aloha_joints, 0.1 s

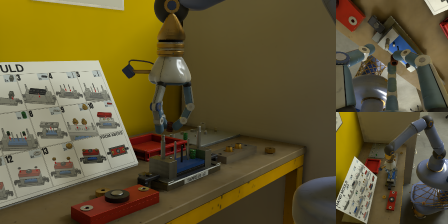R joints -3 24 39 96 -16 66 117, 445 250 133, 1 1 -100, 32 -95 0, 31, tips 0 -43 146, 12 4 145, -13 8 146. Torso joints 444. Base. Camera -137 834 295, 70 -70 -16, -71 -71 1
[-0.059, 0.411, 0.673, 1.668, -0.280, 1.147, 2.045, 0.22, 0.000, -0.043, 0.146, 0.012, 0.004, 0.145, -0.013, 0.008, 0.146, 0.444, 0.000, 0.000, 0.000]

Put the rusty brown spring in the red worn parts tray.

[-0.048, 0.399, 0.672, 1.624, -0.264, 1.200, 2.016, 0.12, 0.000, -0.043, 0.147, 0.006, 0.003, 0.142, -0.006, 0.007, 0.144, 0.444, 0.000, 0.000, 0.000]
